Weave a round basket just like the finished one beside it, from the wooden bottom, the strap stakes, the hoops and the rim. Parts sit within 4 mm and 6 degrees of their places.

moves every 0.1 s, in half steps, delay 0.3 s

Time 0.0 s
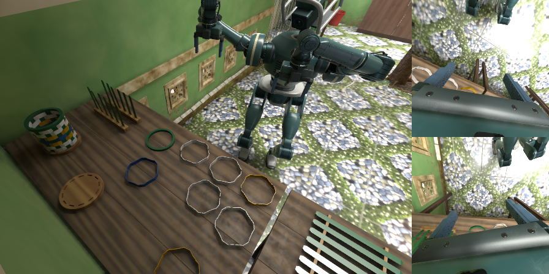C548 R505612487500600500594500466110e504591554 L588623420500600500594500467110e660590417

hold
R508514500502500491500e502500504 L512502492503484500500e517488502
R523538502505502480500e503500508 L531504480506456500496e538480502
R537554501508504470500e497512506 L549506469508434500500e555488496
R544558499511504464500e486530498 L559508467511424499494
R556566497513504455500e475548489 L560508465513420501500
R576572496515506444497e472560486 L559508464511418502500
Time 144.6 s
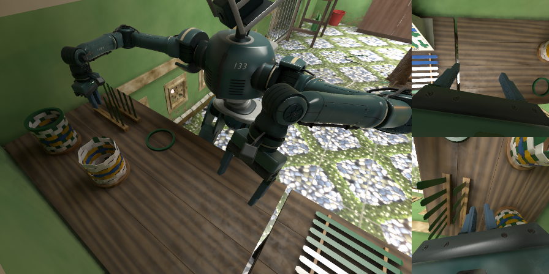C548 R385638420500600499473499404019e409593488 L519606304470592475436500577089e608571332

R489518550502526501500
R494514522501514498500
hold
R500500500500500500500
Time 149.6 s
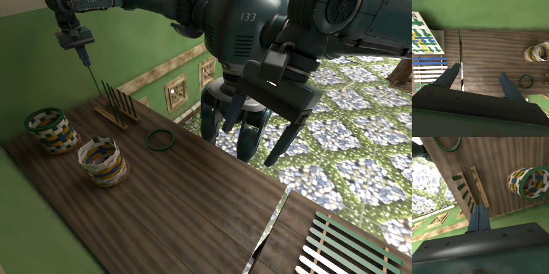C548 R381602436500600499426500433000e415557502 L519568304470592475436500577089e607534332

R514500387500564500500
R515500385500564500500
R515498385499564502500
R512498386499566502500
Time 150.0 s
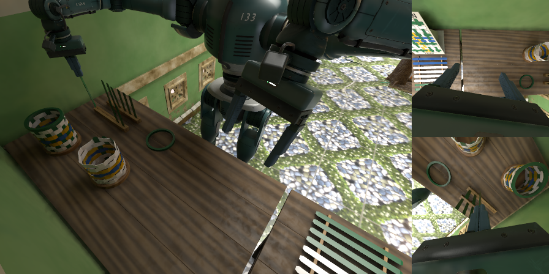C548 R383601413500600500404500473000e408554484 L519568304470592475436500577089e607534332

R511500388499564502500
R512504400500558500500
R509510420497550501500
R504518449497532501500
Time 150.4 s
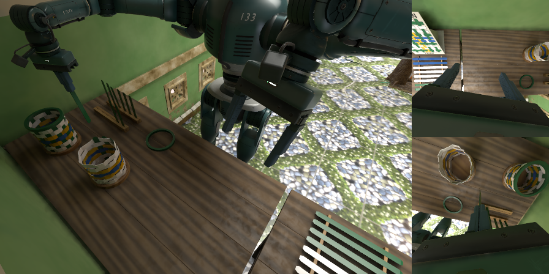C548 R386601389500600500402500520000e407552461 L519568304470592475436500577089e607534332

R500522476499512502500
R500516491
hold
hold
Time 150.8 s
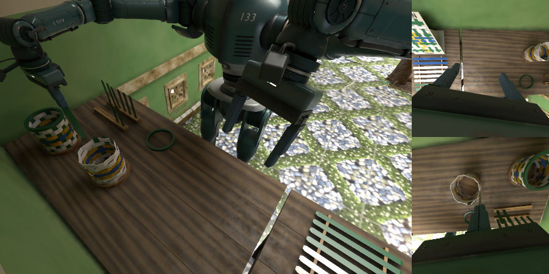C548 R388603371500600500415500553000e410553443 L519568303470592475436500577089e607534332

hold
hold
hold
hold
hold
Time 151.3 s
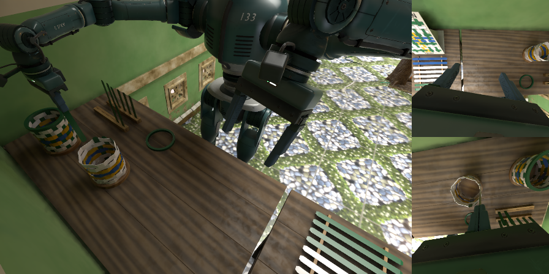C548 R388605370499600500416500554000e410553442 L519568304470592475436500577089e608534332

hold
R499504502500502500500
R501506503499502497500
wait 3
R500502500501502503500
R500504500
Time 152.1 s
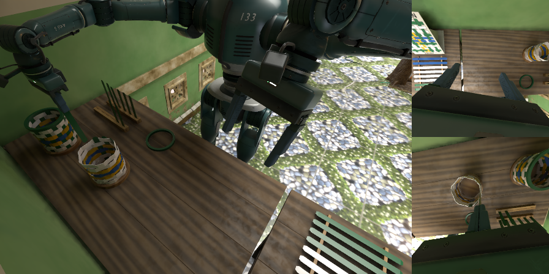C548 R389606371501600499416501555000e410554443 L519568304470592475436500577089e608534332

hold
hold
hold
R502502501
